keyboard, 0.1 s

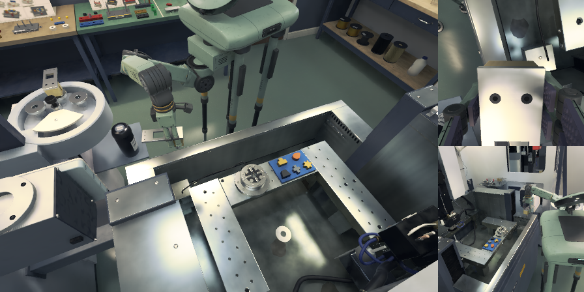R -144 633 508, 7 100 0, 15 -1 -99, 52. Base. Camera 814, 2 80 59, 100 -3 0

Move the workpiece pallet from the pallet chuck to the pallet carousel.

> a17 r2 w5 e6 x12
